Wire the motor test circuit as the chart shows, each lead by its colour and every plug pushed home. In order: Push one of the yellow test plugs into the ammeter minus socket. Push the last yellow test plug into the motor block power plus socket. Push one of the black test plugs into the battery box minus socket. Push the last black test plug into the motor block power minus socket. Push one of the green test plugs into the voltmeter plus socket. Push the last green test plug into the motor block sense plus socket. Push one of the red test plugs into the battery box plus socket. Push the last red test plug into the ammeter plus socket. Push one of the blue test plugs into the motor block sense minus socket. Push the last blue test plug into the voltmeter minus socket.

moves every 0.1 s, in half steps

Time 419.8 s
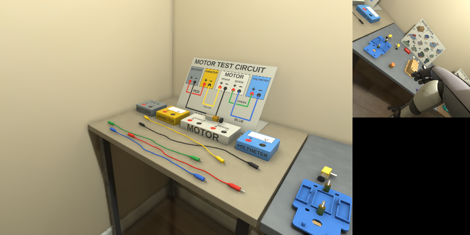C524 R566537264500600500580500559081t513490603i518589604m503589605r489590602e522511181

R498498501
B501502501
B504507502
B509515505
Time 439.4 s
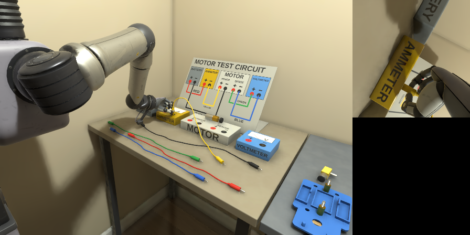C524 R498588471591542494510493599004t511527589i515550591m506538553r492536547e472509409

R465478500t501492501i499509500m500499504r500499504
R445470499500506502500t502495500m500499506r500498505e496490499
R437468491499512506500t502497500i499505500m500499506r500498506e500492498
R472476456500524512500t502500500i500501500m500500505r500499505e524486484
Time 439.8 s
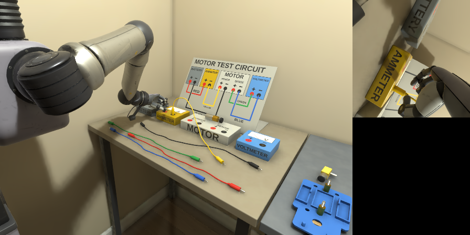C524 R489583470589544490514494599014t513521590i514558591m506536559r492534552e471507408

R517486422501532516500m500500504e538474471
R554496393501538518500e550464459
R573502384503540520500
R579504381503540520500
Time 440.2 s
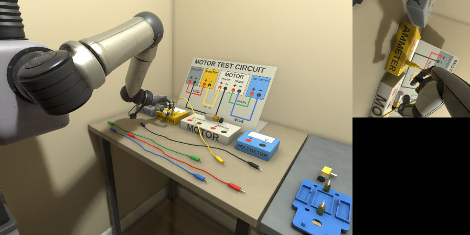C524 R496583455582552475532495595014t514521590i515558591m506536562r492534555e478502403

R579506383505542519500r500499501
R577506383505542519500
R577506383507542519500
R579506381507542519500e566486411
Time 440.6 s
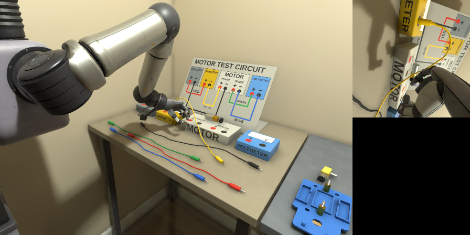C524 R511584433565563458556497583014t514521590i515558591m506536562r492533556e489498391

R579506381509540519500
R578506379511540518500
R577506381513540516500
R573508386513540516500
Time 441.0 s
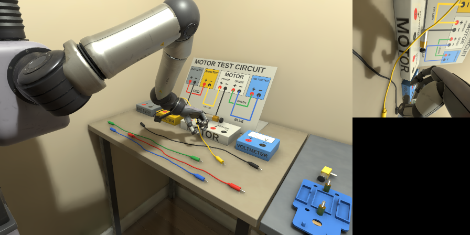C524 R525586412547572449574499568014t514521590i515558591m506536562r492533556e499496375

R569508395513538514500e537502400
R561514406510532512500e531510411
R551520420508526509500e524516427
R537532443505516505500e517520456
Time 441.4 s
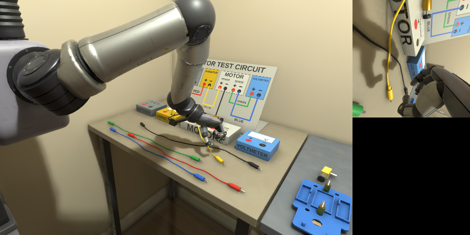C524 R534588398533577446584501554014t514521590i515558591m506536562r492533556e505496360

R522536466
R509528484
R503516493
hold
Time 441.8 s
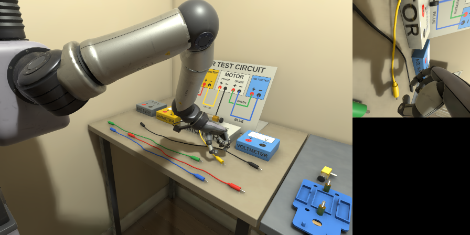C524 R537594394531578446586502551014t514521590i515558591m506536562r492533556e506499358

hold
hold
hold
R494510499502508498500
R489522498503514495500
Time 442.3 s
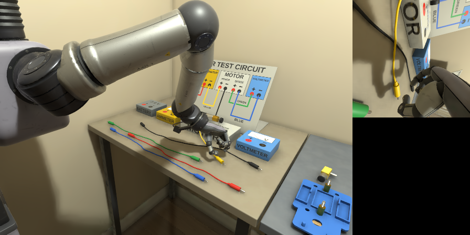C524 R536595394530578446587501550014t514521590i515558591m506536562r492533556e507500358

R489530498
R492530499502508498500
R496526501
R498520500
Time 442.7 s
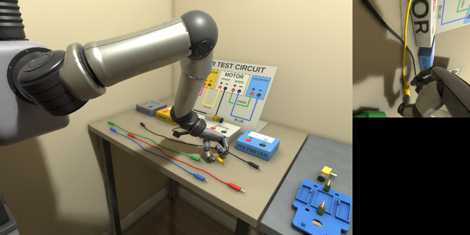C524 R536600393528579445589499545014t514521590i515558591m506536562r492533556e507504362

R498514500
hold
R498502498
hold
Rt501505500i500496500
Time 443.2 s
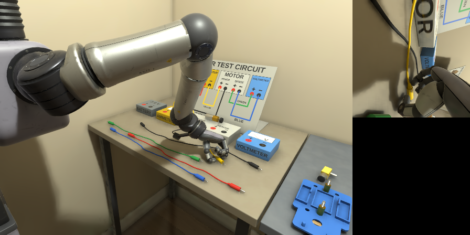C524 R536601393528579445589499545014t514521590i515558591m506536562r492533556e507505362

hold
R500498500i500496500
Ri500496500
Ri500496500
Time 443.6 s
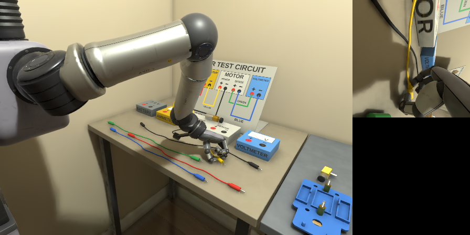C524 R536601393528579445589499545007t515526590i515553591m506536562r492533556e507505362

Rt500501500i500496500
Rt500502500i501496500
Rt500503500i501496500
Ri501496500
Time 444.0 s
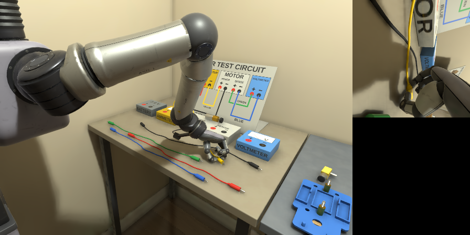C524 R536601393528579445589499545003t515527590i515550591m506536562r492533556e507505362

Rt500503498i500497498r500500499
Rt501508496i501492495m500500498r500500498
Rt501511494i502490493m500500497r500500497
R498498500t501507497i501493497
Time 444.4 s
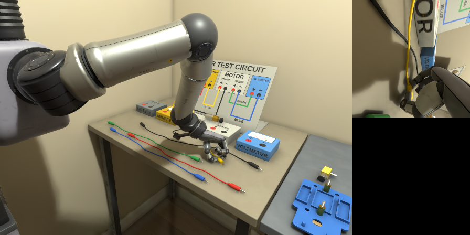C524 R536601393528579445589499545002t515528590i515549591m506536561r492533554e507505362

R496492501t501504498i501495498m500500497r500500498
R496480503m500500497r500500498
R495460505504500501500r500500498
R490440510511502506500t500507497i501494497m500500497r500500498
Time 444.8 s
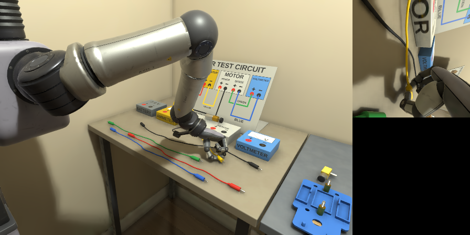C524 R536599393528579445589499545002t515527590i516548591m506537558r492533552e507503361

R480430516522504510500r500500498e495460436
R468428526531506515500e495466426
R456436536538506518500m500500498r500501498
R449448544542506519500
